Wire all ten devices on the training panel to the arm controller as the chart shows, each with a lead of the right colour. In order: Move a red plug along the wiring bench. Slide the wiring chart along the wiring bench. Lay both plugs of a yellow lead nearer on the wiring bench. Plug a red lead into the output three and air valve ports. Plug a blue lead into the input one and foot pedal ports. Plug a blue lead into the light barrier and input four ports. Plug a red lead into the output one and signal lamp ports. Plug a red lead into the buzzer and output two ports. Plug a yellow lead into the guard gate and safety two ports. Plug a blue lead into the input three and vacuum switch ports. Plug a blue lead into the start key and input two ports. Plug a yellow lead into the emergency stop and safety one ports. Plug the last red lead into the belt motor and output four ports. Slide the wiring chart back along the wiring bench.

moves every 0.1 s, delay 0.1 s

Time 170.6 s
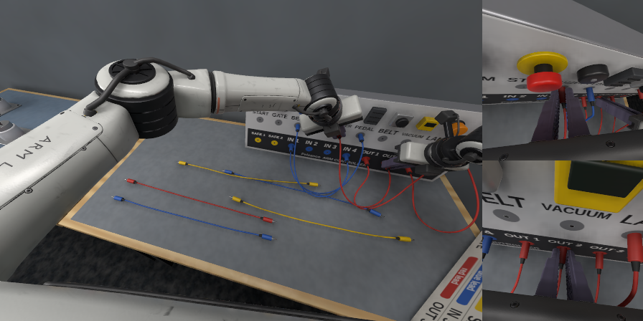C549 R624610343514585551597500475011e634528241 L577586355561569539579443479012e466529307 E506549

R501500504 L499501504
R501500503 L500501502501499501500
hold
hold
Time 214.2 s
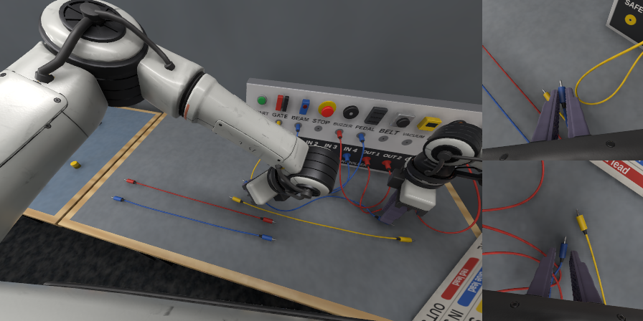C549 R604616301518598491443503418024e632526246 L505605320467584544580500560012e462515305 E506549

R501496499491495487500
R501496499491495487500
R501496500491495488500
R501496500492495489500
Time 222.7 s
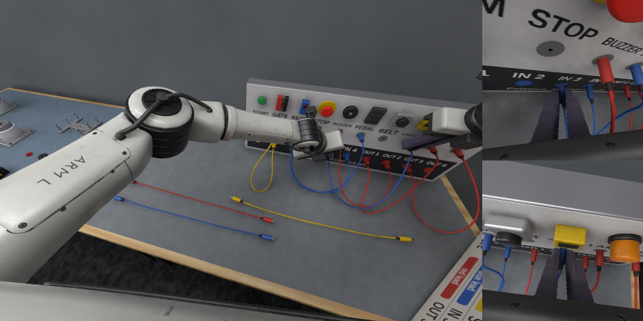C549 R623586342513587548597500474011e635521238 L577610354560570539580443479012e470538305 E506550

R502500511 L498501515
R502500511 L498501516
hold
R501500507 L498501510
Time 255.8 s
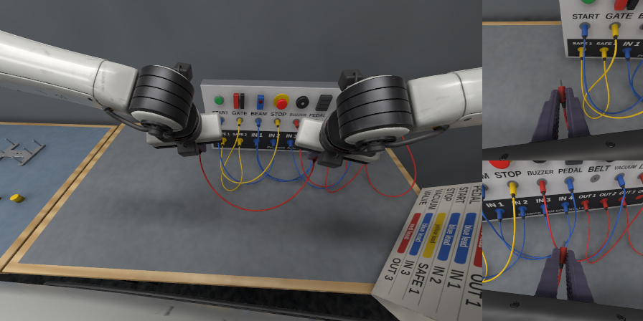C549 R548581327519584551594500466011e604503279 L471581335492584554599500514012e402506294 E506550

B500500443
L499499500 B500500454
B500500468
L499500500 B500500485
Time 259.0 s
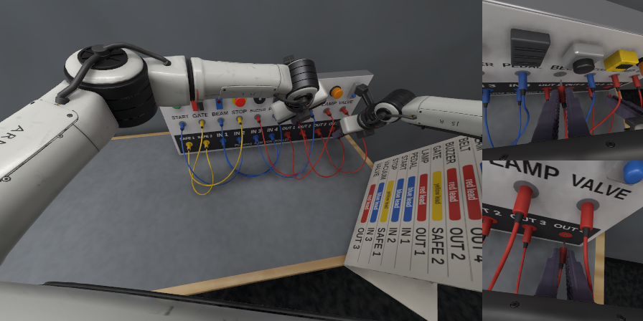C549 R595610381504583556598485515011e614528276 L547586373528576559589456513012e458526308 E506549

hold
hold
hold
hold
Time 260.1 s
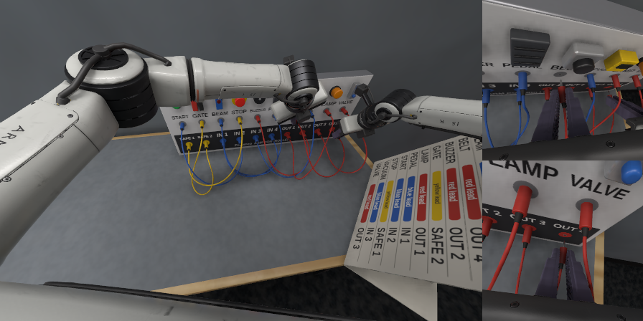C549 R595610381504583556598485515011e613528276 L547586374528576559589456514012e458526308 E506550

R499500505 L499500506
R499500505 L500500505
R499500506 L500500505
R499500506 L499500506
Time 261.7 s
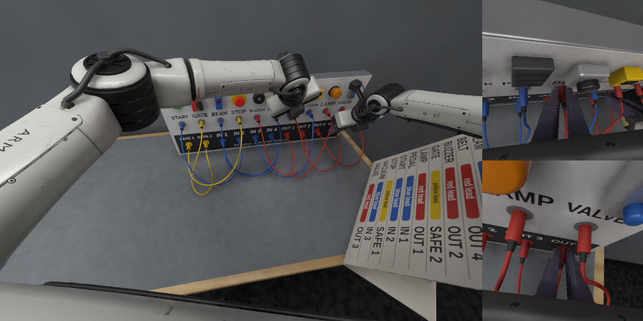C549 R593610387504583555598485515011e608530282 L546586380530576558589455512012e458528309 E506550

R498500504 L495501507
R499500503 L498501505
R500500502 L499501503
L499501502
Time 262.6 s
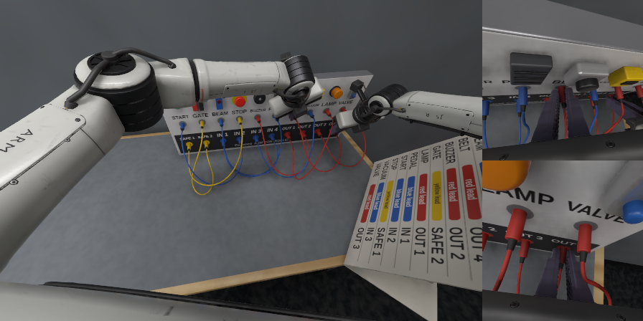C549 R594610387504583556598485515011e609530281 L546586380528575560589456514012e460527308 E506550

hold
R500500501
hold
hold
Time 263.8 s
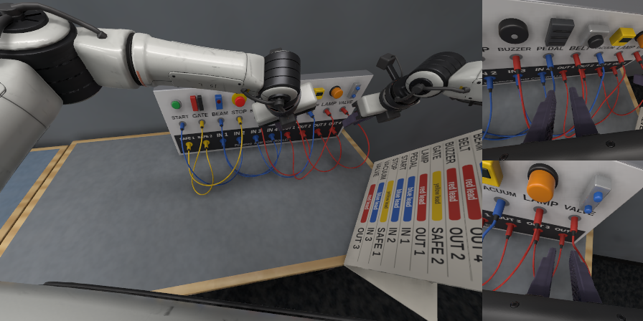C549 R593586370504583556598486514023e620516267 L532579355528578556593463504027e441517309 E506550

R506456473497513511500 L454496474499508506500
R510457473496515512500 L451496481500507506500
R513458473496516513500 L449497486500507506500
R515459472496516513500 L448497487500507506500e450492481
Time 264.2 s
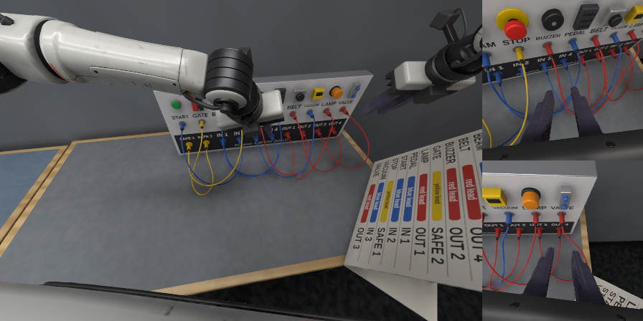C549 R596566359501585553600502495029e626511256 L512577345529579554595471493030e421512306 E506550

R516461469496515512500 L448496487500507506500
R517465465496516511500e509497474 L449495487500508506500
R519472461496516511500e509499472 L448496487500508506500
R520478457495516512500 L448496487500507506500
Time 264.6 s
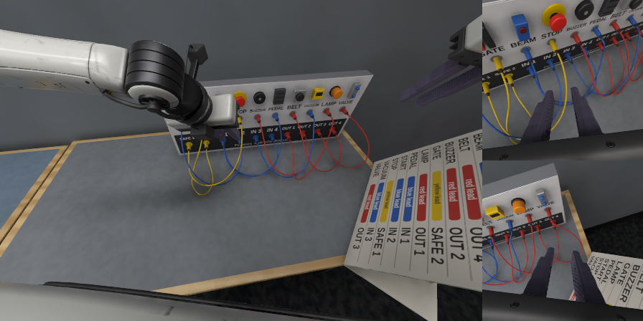C549 R604549342498587549593520469029e631510241 L487575339528581551596480480030e394511293 E506549

R520485454495516512500 L448496487501507506500
R520491452495516511500 L448496488501507506500
R521495451495516510500 L448497487501507506500
R521498451494516510500 L448496487501507506500
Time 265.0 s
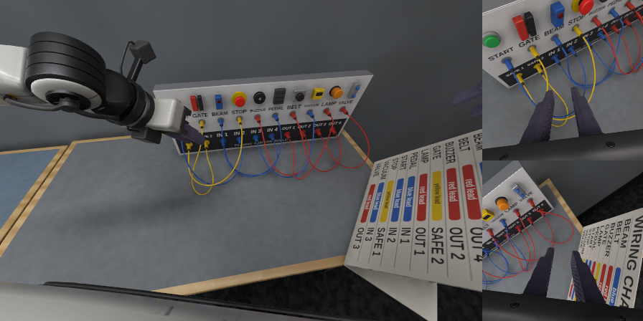C549 R612544325494589545580531449029e634515231 L468573334527582550595487470030e380515280 E506549

R520499450494517511500 L448496487501507505500
R520499450494517510500 L448496488501507505500
R520502452494516510500 L449496488502507505500
R519507455494516510500 L451496488502507506500
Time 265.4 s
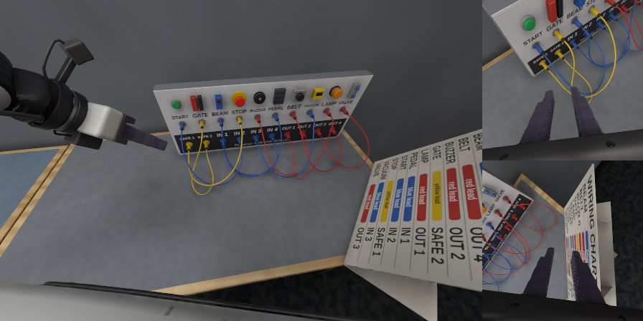C549 R621544303491591541560537429029e637527219 L445571328527583549591494460030e366525257 E506550

R517513462493517509500 L459497490501506505500
R513519472493517509500 L470497493500504503500
R509517483493523511500 L482499497500502502500
R504509493493535514500 L493500499
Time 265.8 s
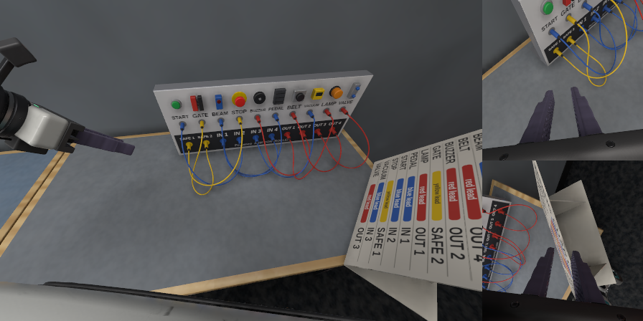C549 R627550289487593536533538414029e636537210 L430570324526583548588499453030e362533240 E506549

R501502498493543516500
R500500500493545516500
R500500500493545517500
R500500500494545517500e500500502
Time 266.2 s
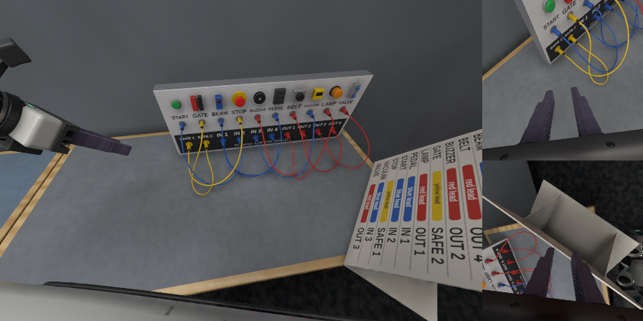C549 R628551288487593534467528410029e636538209 L429570324526584548588500453030e362534239 E506550

R500499500494545517500
R500500500494545517500
R500501500493545516500
R500500500493546516500
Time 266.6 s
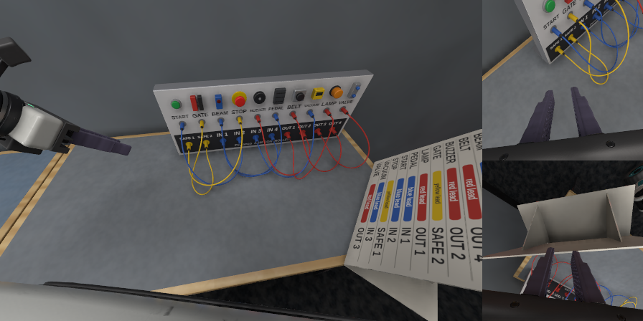C549 R628551288487593534413505451029e636538209 L429570324526584548588500453030e362534239 E506550

R500500500494546517500e500501502
R500500500494545517500
R500500500494545517500
R500500500494545517500
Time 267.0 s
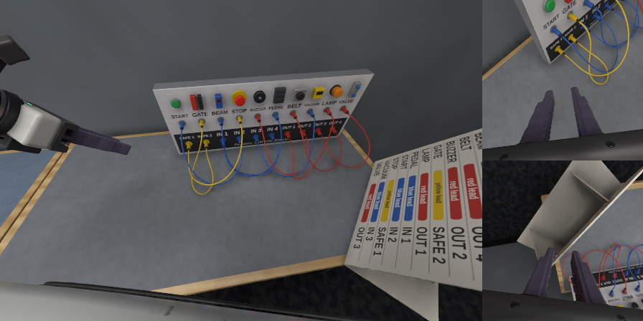C549 R628550288486593534404479518029e636537209 L429569324526584548588500453030e362534239 E506550

R500499500495535513500
R500500500497517506500
hold
hold
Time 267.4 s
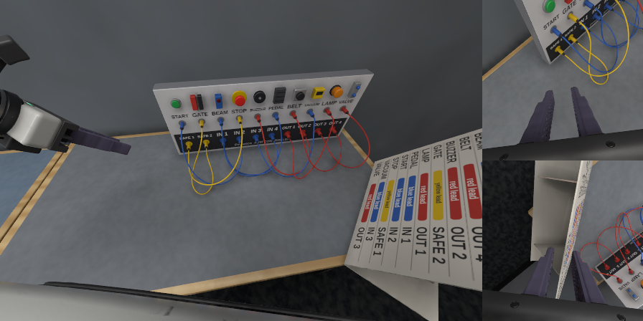C549 R628550288486593534423468556029e636537208 L429569324526584548588500453030e362534239 E506549

R500500500500500500500
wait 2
R497508504503500504500e498510496
R495516509507500508500
R494520511508500510500
R493521510507500510500 L500500500
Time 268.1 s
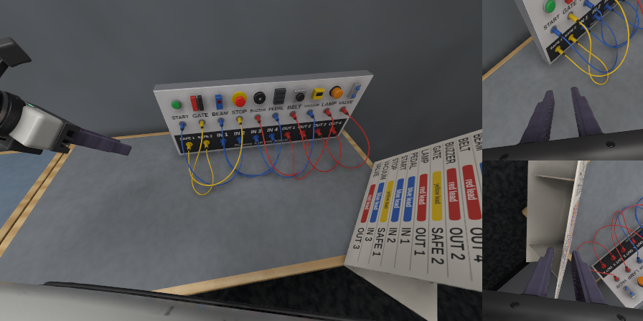C549 R627554290481590539425461554029e635542206 L429570324526584548588500453030e362534239 E506549

R493519510505500506500
R494517509
R495516509501500501500
R495515508
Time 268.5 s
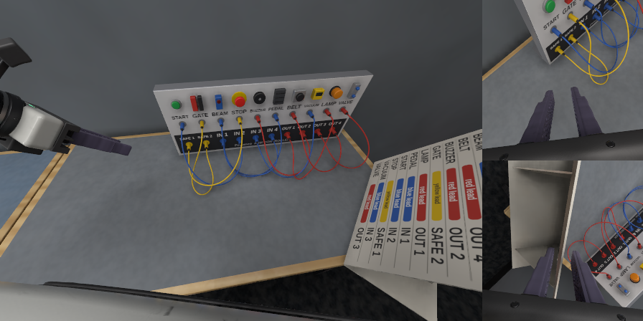C549 R624563294473585545430451551029e633546202 L429570324526584548588500453030e362534239 E506549

R497510505
hold
hold
R500499500500500500470
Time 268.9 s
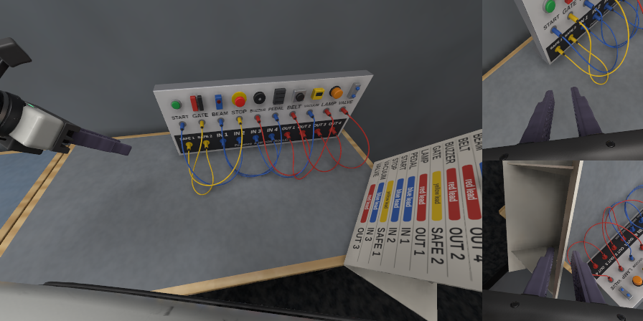C549 R623567297472585545430450551029e633547201 L429570324526584548588500453030e362534239 E506549

hold
hold
hold
hold
R500500500
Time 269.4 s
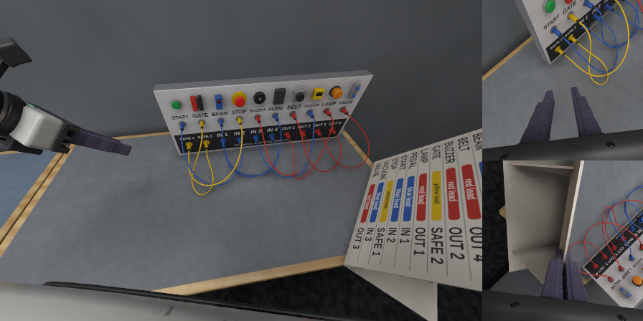C549 R623567297472585545430450551003e633546201 L429570324526584548588500453030e362534239 E506549

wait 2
R500493499
R500486499500501500500
R500482500
R500483500501500500500e502498507
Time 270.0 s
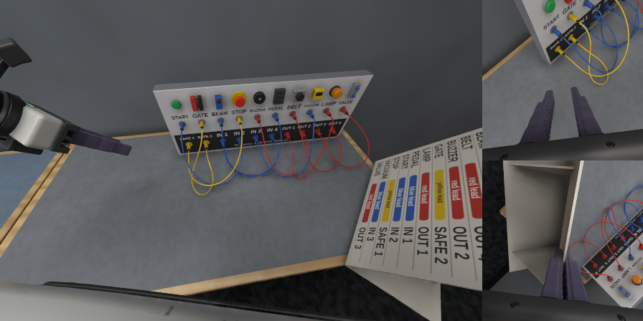C549 R623565296473585545430450552003e633545202 L429570324526584548588500453030e362534239 E506550

R500489500
hold
hold
R500500486500498501500
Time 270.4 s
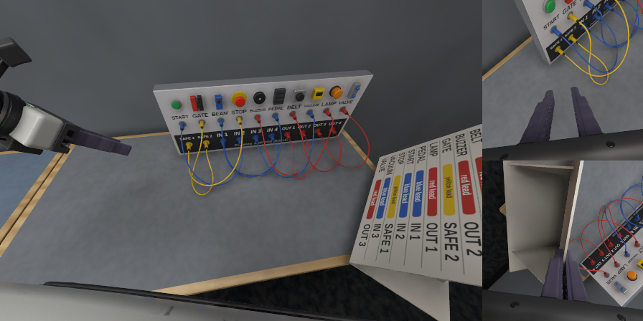C549 R623560296473585545430450551003e634545204 L429570324526584548588500453030e362534239 E506550

R500500472500496501500
R499500466501491501500
R496499468501486501500
R495499480500483501500e499493492
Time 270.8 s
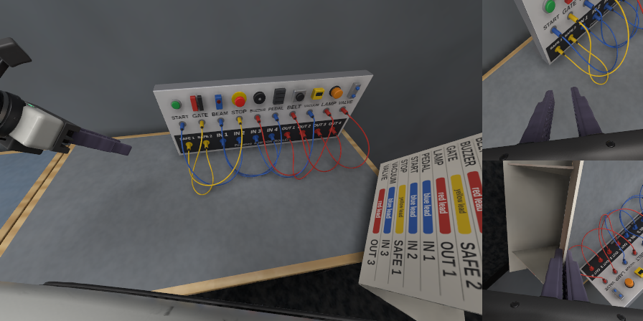C549 R623560287469585543427450546003e632549199 L429570324526584548588500453030e362534239 E506549

R495499493500482500500e503484499
R495499501500482500500e506484510
R494499503500482500500e506488513
R493500502500482500500e506488515
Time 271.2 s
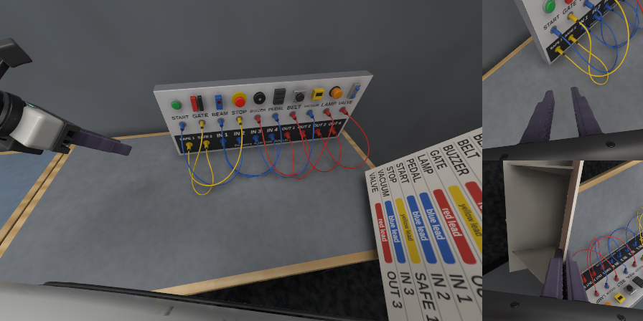C549 R621560282458585533417450525003e633545199 L429570324526584548588500453030e362534239 E506549

R491500501501482500500
R488499501501482500500
R485499500500482500500
R482499499500481500500
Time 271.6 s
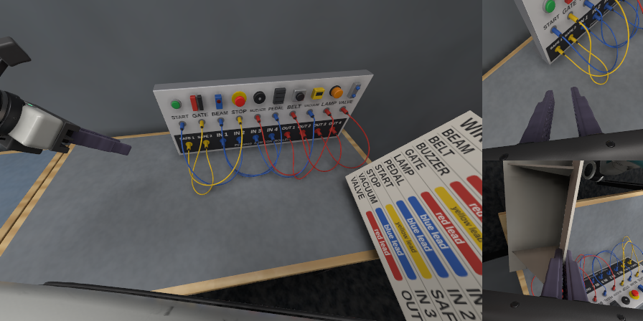C549 R617560282451585520413450500003e635540205 L429570324526584548588500453030e362534239 E506550

R479499499500481501500
R477499499500481501500
R476499499500481500500
R475499498500482500500
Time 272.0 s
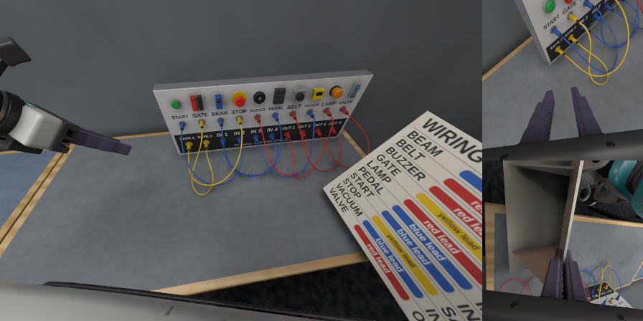C549 R608560282447585505417450475003e636535211 L429570324526584548588500453030e362534239 E506549

R474499498500482501500
R475499499500481501500
R476499500500481500500
R477499502500482500500
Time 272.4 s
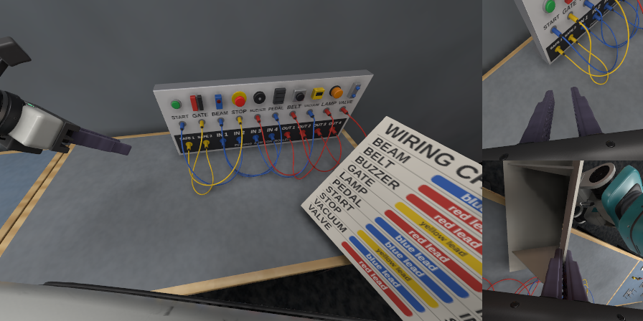C549 R597560281448585490428450452003e637530218 L429570324526584548588500453030e362534239 E506549

R478499504500482501500e497481526
R478499508500481501500e495476530
R478499510500481500500e493478533
R477500512500482500500
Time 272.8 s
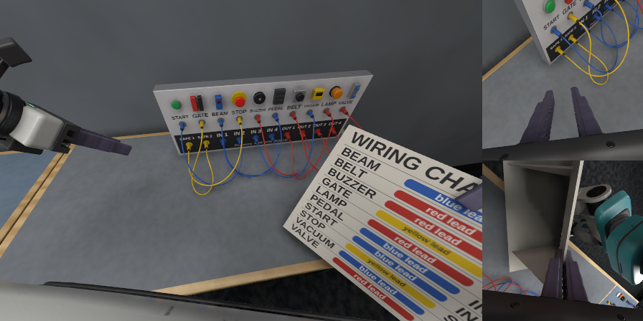C549 R587560283453585475445450433003e636522229 L429570324526584548588500453030e362534239 E506549

R477499514500482500500
R476499516500481500500
R476499517500481500500
R475499518500482500500
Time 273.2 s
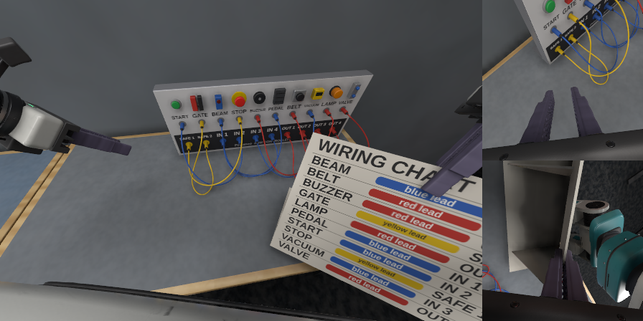C549 R577560289463585463466450420003e630514246 L429570324525584548588500453030e362534239 E506549

R475499519500482500500
R474499522500482500500
R473500525500482500500e465489542
R472501529500481500500
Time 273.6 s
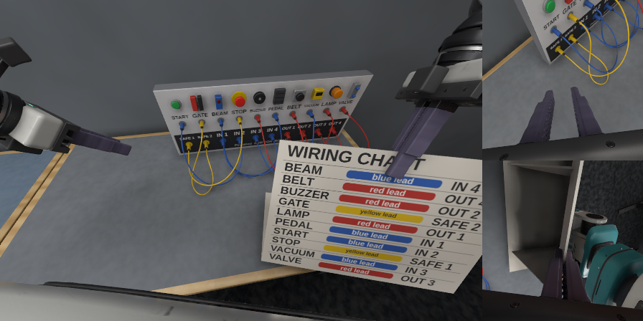C549 R566560298475585454490450414003e619509264 L429570324525584548588500453030e362534239 E506549

R472502532500482500500
R476504529500486500500e457496533
R482507523500490500500e465495522
R492509512501495500500e481497512
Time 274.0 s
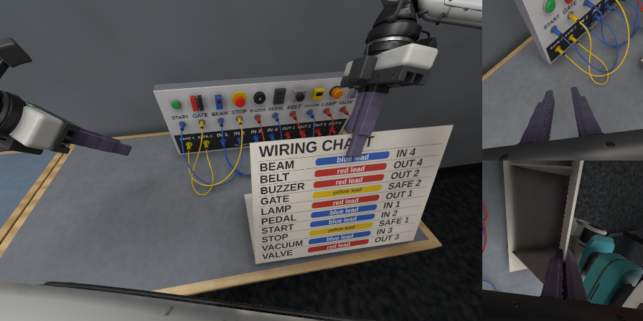C549 R554561311488585448513450415003e601507281 L429570324525584548588500453030e362534239 E506549

R499510503
R501509500
R501507500499500500500
R500504500
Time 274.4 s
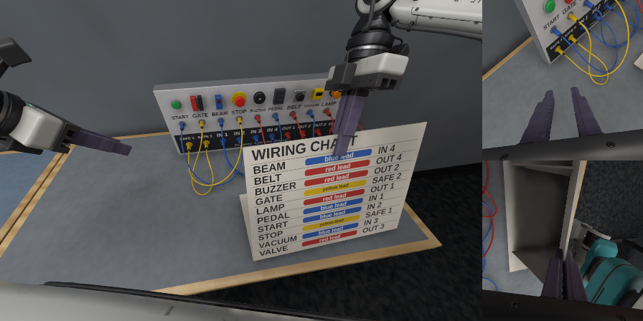C549 R551566314490585449517451414003e597507284 L429570324526584548588500453030e362534239 E506549

R500502499
hold
hold
hold
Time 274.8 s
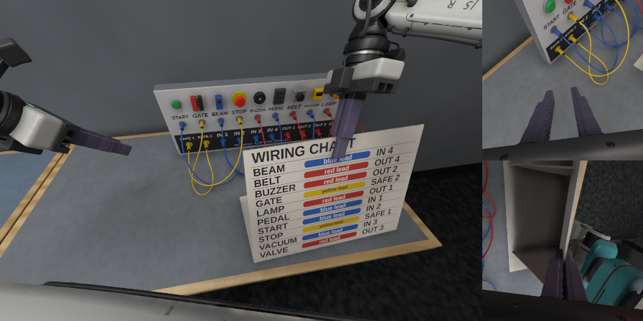C549 R552567314490585448517450415003e597508284 L429570324526584548588500453030e362534239 E506549

R500501500500500500527
hold
hold
hold
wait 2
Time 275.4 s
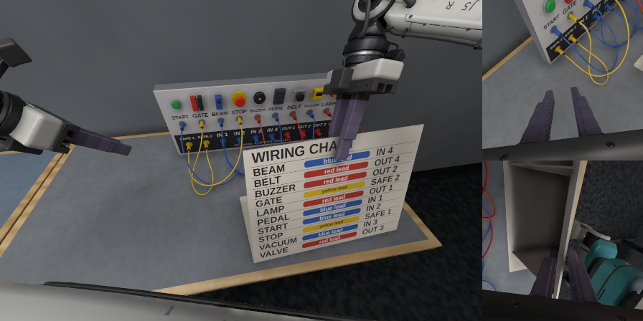C549 R552567314490585448517450415029e596508285 L429570324526584548588500453030e362534239 E506550

R500498501
R501488507
R502478513e486489503
R503475515505500501500e491481497
